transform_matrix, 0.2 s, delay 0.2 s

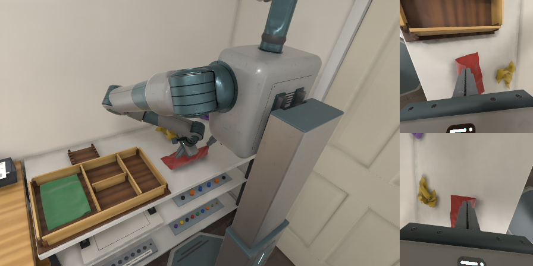R 402 -186 100, 47 -1 -88, -88 1 -47, 2. L 403 28 99, 47 -1 -88, 88 -1 47, 2. Base. Camera -319 550 855, 62 -56 -56, -60 -79 12
right matrix: -0.010 -0.883 0.469 0.402 -1.000 0.006 -0.010 -0.186 0.006 -0.470 -0.883 0.100; gripper: 0.002
left matrix: 0.013 0.883 0.470 0.403 1.000 -0.010 -0.009 0.028 -0.003 0.470 -0.883 0.099; gripper: 0.002
base: 0.000 0.000 0.000

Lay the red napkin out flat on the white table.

right matrix: -0.010 -0.855 0.519 0.373 -1.000 0.007 -0.007 -0.187 0.002 -0.519 -0.855 0.068
left matrix: 0.014 0.855 0.519 0.374 1.000 -0.011 -0.009 0.029 -0.002 0.519 -0.855 0.068; gripper: 0.005
